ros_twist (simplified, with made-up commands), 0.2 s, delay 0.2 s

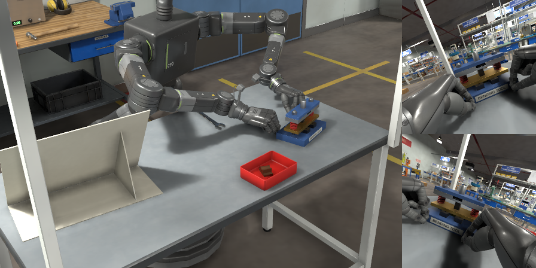R 608 -66 19, 43 40 -81, 88 1 47, 0, tips 18 37 125, 18 44 123, 7 45 63, -10 43 56, -22 42 51. L 608 62 21, 43 -39 -81, -88 0 -47, 0, tips 15 -36 126, 18 -45 124, 6 -44 74, -10 -40 66, -22 -39 59. Base. Camera 1408 -1533 909, -54 69 -47, 80 60 -4

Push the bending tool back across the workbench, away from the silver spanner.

right_twist: {linear: {x: 0.037, y: 0.017, z: 0.000}, angular: {x: 0.01, y: 0.00, z: -0.32}}
right_gripper: {position: 0.001}
right_thumb: {thumb_x: 0.000, thumb_y: 0.000, thumb_z: 0.000}
right_index: {index_x: 0.000, index_y: 0.000, index_z: 0.000}
right_middle: {middle_x: 0.000, middle_y: 0.000, middle_z: 0.000}
right_ring: {ring_x: 0.000, ring_y: 0.000, ring_z: 0.000}
right_little: {little_x: 0.000, little_y: 0.000, little_z: 0.000}
left_twist: {linear: {x: 0.077, y: 0.013, z: -0.001}, angular: {x: 0.01, y: 0.01, z: -0.31}}
left_gripper: {position: 0.000}
left_thumb: {thumb_x: 0.000, thumb_y: 0.000, thumb_z: 0.000}
left_index: {index_x: 0.000, index_y: 0.000, index_z: 0.000}
left_middle: {middle_x: 0.000, middle_y: 0.000, middle_z: 0.000}
left_ring: {ring_x: 0.000, ring_y: 0.000, ring_z: 0.000}
left_little: {little_x: 0.000, little_y: 0.000, little_z: 0.000}
cmd_vel: {linear: {x: 0.000, y: 0.000}, angular: {z: 0.00}}
